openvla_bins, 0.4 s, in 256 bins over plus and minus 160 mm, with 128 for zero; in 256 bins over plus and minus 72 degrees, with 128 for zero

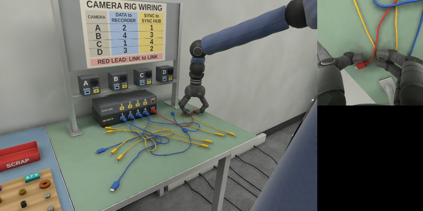R 193 45 1177, -2 91 41, -100 1 -7, 28, tips 0 -26 159, 15 24 160, -15 24 160. Base. Camera 1296, 2 -93 -38

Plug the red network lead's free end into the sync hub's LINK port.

131 100 121 131 156 140 46 128 128 128 128 128 128 128 128 128 128 128 128
